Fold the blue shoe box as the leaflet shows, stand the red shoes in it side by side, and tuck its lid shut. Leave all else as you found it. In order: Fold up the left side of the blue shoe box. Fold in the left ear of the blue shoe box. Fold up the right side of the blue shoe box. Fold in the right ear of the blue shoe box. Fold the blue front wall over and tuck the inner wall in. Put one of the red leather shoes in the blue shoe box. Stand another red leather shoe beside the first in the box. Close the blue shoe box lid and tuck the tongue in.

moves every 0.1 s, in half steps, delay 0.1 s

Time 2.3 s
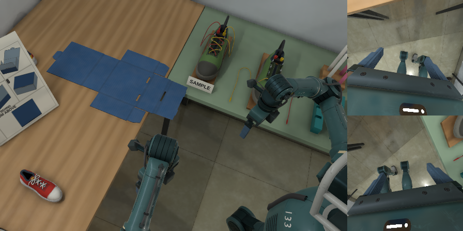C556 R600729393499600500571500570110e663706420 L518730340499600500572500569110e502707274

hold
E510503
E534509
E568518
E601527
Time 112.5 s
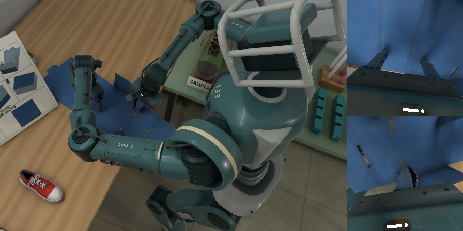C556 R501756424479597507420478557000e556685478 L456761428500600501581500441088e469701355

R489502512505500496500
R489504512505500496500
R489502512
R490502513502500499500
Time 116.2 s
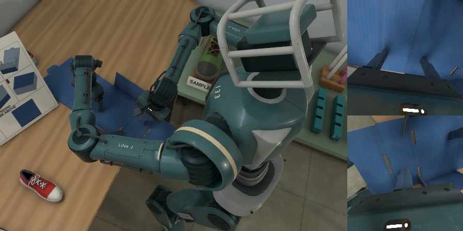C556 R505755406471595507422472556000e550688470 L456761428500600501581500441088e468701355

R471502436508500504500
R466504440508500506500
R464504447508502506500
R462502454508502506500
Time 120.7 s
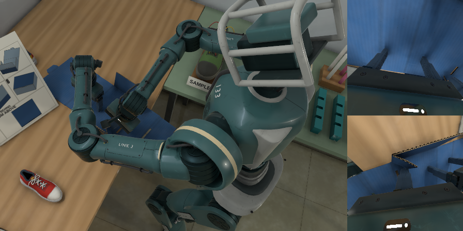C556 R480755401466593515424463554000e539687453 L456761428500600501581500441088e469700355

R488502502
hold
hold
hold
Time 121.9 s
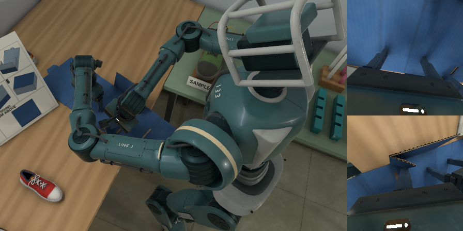C556 R479755402466593515425463554000e540687453 L456761428500600501581500441088e469700355

R517502502
R519504498
R519504492
R520504489
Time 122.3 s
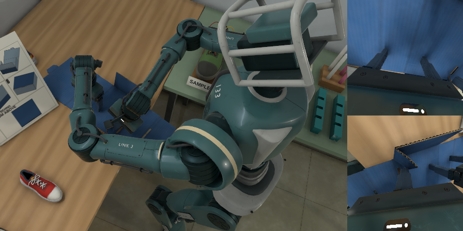C556 R484755401466593515425463554000e540687454 L456761428500600501581500441088e469700355

R517504489
R514504486
R513502481
R512502477
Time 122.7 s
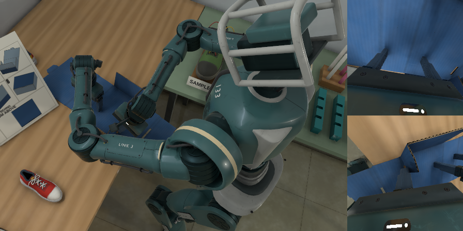C556 R488755398466593515425463554000e540688454 L456761428500600501581500441088e469700355

R517502476497500500500e495496491
R538496492489498499500
R558490514479496497500
R564492533472496494500
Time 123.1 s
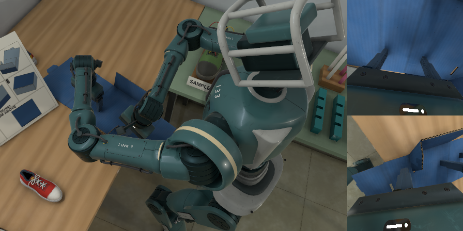C556 R496754396466594508424468556000e543687459 L456761428500600501581500441088e469700355

R560498544471496496500
R554502554472494497500
R553502558472494497500
R551500556470496499500
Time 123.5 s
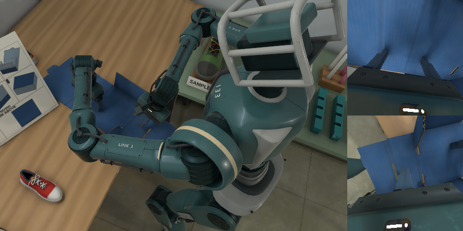C556 R508753406468594487421481558000e559690479 L456761428500600501581500441088e469700355

R549502553470496499500
R539504548476496499500e589498554
R530506543482496500500
R526514541484498500500
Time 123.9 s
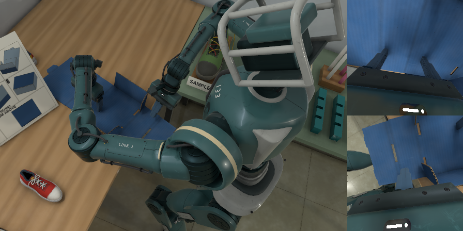C556 R517754417469590469419492558000e578691492 L456761428500600501581500441088e469701355

R522524539486498499500
R519528536486498499500
R514528530487498500500
R509530521488498502500
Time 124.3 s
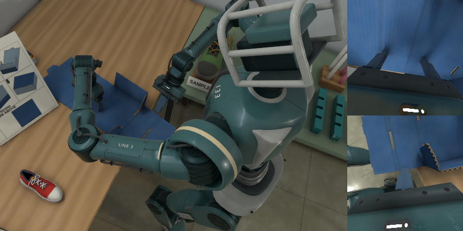C556 R522759424470586460418498558000e591693496 L456761428500600501581500441088e469701355

R503530510490498500500
R500532503
R496534501
R495532497
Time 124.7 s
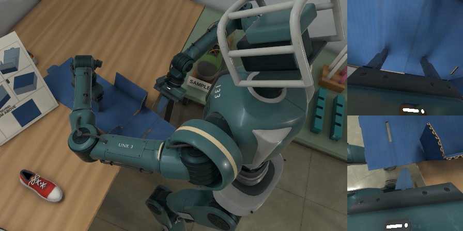C556 R522765425470585456418500557000e593696495 L456761428500600501581500441088e469701355

R492526494
R490516490
R488506489
R491502492
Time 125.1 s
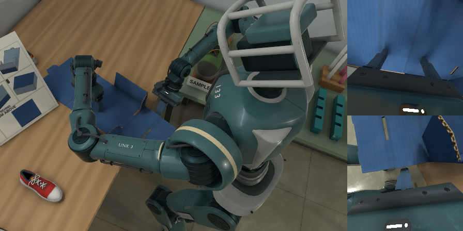C556 R521768423470585456418500557000e590698494 L456761428500600501581500441088e469701355

hold
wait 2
R496500501
R495498497
R493494495
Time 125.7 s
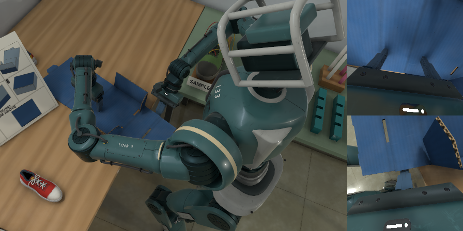C556 R520768422470585456418500557000e589699494 L456761428500600501581500441088e469701355

R497492497498500501500
R499490498495500504500
R500488500494500505500
R499488498495500507500
